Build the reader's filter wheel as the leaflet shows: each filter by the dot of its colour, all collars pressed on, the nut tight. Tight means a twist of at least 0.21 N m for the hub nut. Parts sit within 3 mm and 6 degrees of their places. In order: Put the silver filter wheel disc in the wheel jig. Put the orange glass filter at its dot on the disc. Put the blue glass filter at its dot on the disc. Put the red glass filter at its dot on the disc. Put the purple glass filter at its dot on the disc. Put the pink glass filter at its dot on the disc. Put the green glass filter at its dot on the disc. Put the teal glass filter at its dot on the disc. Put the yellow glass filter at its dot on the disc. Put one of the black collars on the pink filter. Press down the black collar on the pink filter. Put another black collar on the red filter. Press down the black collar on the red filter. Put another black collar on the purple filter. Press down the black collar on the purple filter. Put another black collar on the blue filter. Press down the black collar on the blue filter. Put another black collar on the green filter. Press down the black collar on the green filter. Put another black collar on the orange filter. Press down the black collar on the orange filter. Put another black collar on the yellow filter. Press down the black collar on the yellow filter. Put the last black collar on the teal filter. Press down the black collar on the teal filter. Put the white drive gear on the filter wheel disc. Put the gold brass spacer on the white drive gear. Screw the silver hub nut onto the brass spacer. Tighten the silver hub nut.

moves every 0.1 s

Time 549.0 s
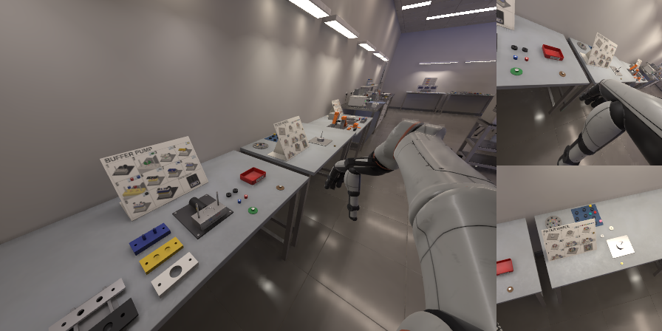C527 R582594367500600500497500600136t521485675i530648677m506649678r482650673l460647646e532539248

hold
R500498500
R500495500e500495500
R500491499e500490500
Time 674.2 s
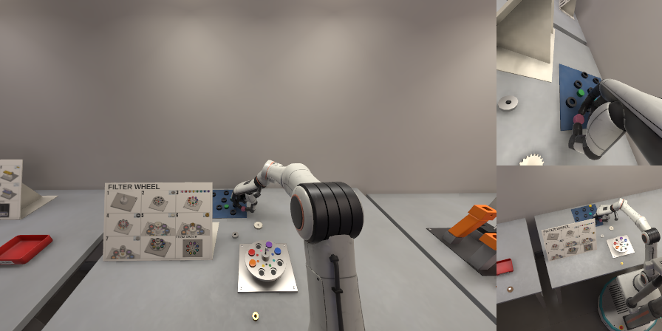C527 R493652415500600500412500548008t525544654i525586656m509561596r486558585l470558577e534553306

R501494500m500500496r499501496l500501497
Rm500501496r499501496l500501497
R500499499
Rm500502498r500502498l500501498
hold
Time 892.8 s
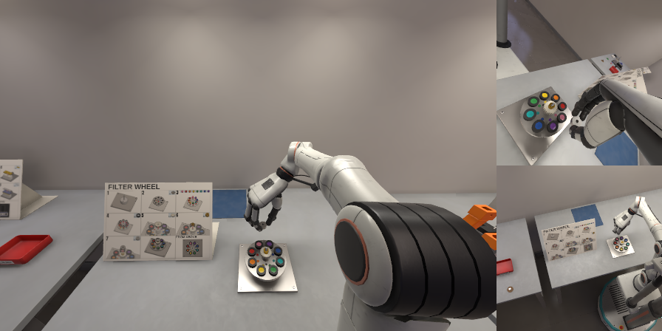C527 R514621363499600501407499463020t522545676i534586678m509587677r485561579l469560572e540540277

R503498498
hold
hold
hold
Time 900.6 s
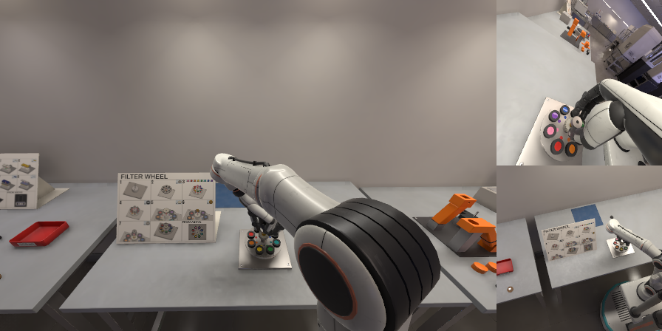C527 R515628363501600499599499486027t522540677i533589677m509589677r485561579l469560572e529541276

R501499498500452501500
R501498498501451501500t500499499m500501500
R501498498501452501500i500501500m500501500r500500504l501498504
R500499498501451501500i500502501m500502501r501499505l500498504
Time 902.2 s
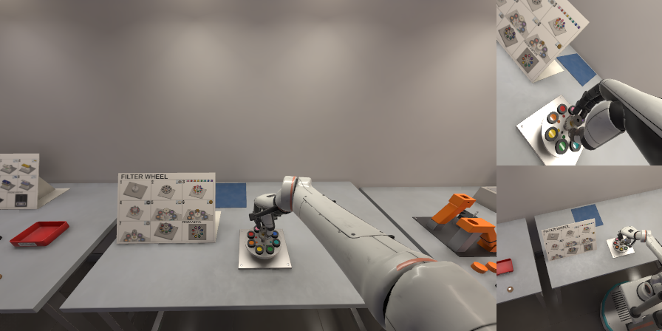C527 R515627363501600500464501593032t521539677i533593678m509593678r486557594l470555585e541542232

R501499500500479501500
R501500500500479502500
R500499501500478502500
R500499501500475501500
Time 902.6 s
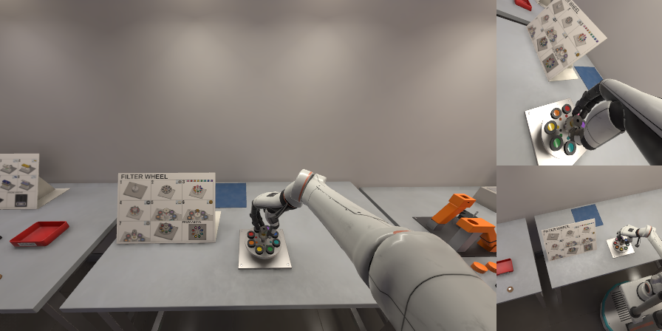C527 R515627363500600500435500576032t521539677i533593678m509593678r486557594l470555585e538540239

R500499500499472501500
R500499500499471501500
R501499501499467501500
R501500500499461501500
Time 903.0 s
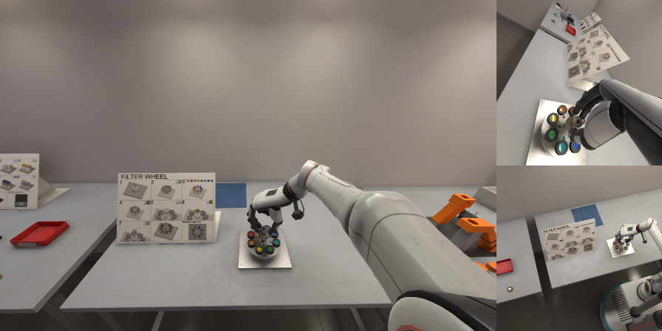C527 R515627363500600501407500536032t521539677i533593678m509593678r486557594l470555585e538538252

R501500501498457501500t500506500i500494500m500494500
R500499501498454501500
R500500501498462501500t500506500i500494500m500494500
R500503500498479500500i500494500m500499500
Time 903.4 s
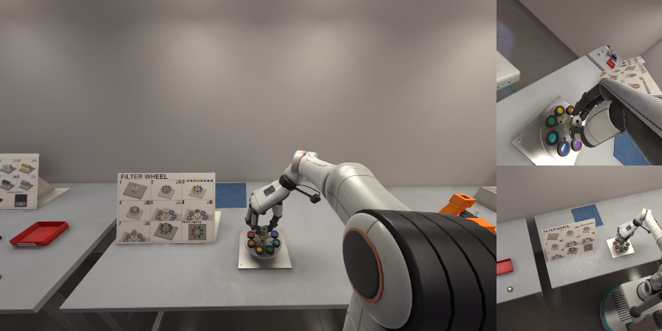C527 R515628363499600501402500478022t522544677i533587679m509588678r486557594l470555585e540539273

R500503499498493500500t500504499i500498499m500498499
R500502499498502500500t501511497i499495498m500495498r500501497l500501498
R501501500499516500500t501518494i499494497m500492496r500500496l501500496
R500500499500533500500t501516495i499494498m500493497r500500496l501501496
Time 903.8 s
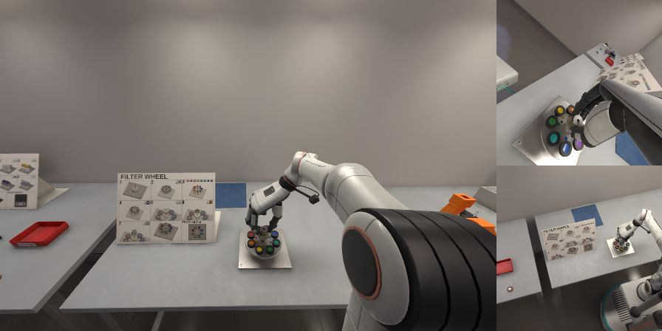C527 R515629363500600499400500492019t522545677i534585678m509587678r486557591l470556582e540540273

R500500498500543500500t501516495i499493498m500492497r500500496l501501496
R500500499501544500500t502518495m500491497r500500496l501501496
R500500499502542499500t503519495i499493498r500501496
R500500498502537499500r500501496l500501497
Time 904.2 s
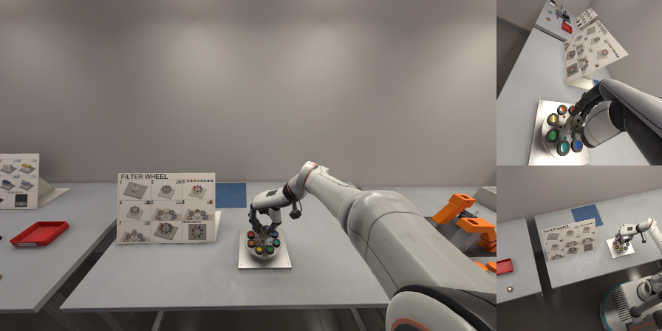C527 R515628363500600498416501554019t521546676i534585678m509587678r486557586l470557577e538538253

R501500499502533500500r500501496l500501497
R501500499502531500500
R500500499502526499500m499490496r499501497l500501497
R500500499501523499500
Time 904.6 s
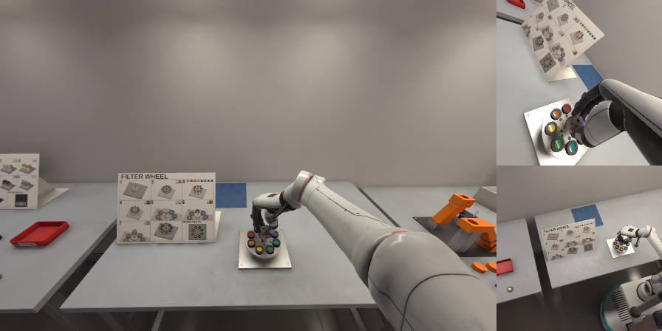C527 R515628363499600499446500584019t521546677i534585678m509587678r486558582l470558574e538540239

R501500499501522499500
R501501499501521499500i498492497r500502498l500501499
R500501499501520499500
R500500500500520499500
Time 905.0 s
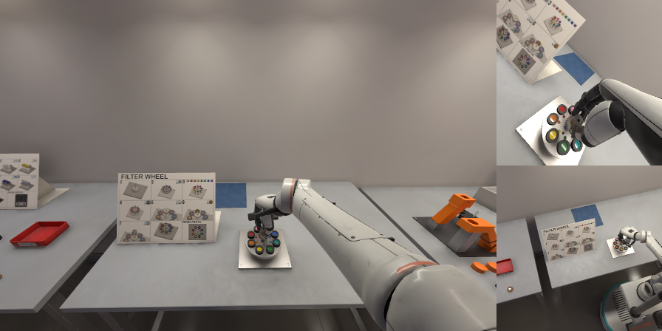C527 R515628363499600500476500597018t521547676i534586678m508587678r486560580l469560573e541542232

R501500500500521499500t503517494r499502499
R501500500500520499500
R501500500500520499500
R501500500500523499500
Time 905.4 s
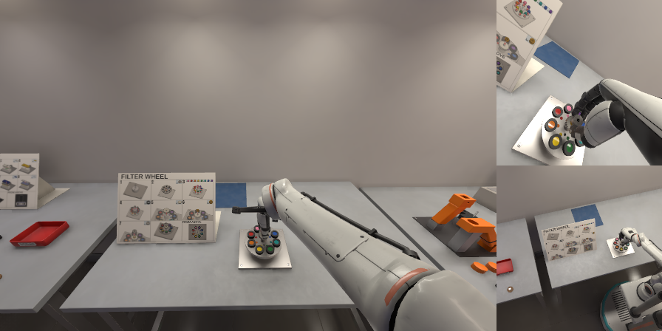C527 R515628363499600500508500600018t522547676i534586678m508587678r485561579l469560572e545542231

R501500500500525499500
R501500500500526499500
R501500500499529499500
R501500500499537499500
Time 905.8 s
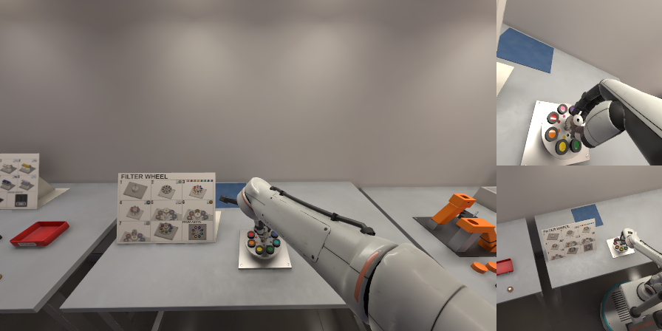C527 R515628363499600501550500587018t523546676i534586678m508586677r485561579l469560572e547540238

R502500500499544499500
R502499501499548499500
R502499501498548499500
R502499500498548499500m500494497
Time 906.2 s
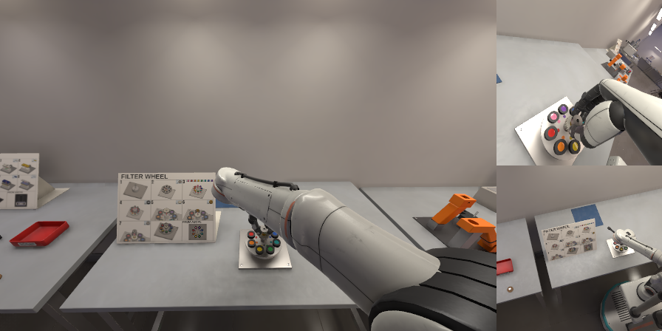C527 R515628363500600501595500531018t523545676i534585677m508585677r485561579l469560572e538538258

R502499500498547499500
R502499500498548500500
R502498500498542500500
R502498500498523500500
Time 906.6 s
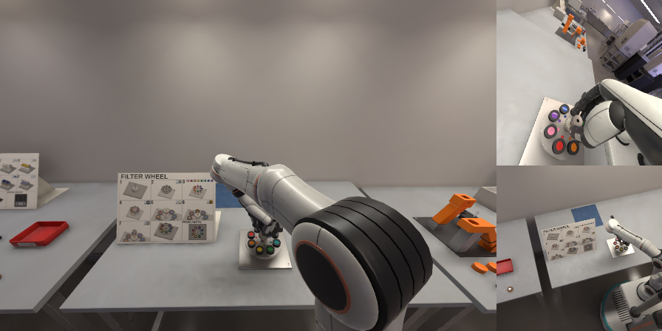C527 R515629363501600500594499467018t522545676i534585677m508585677r485561579l469560572e528541277

hold
hold
R503498499500502501500t502517496m500494498
R503498499500504501500t501508498i499497499m500497499
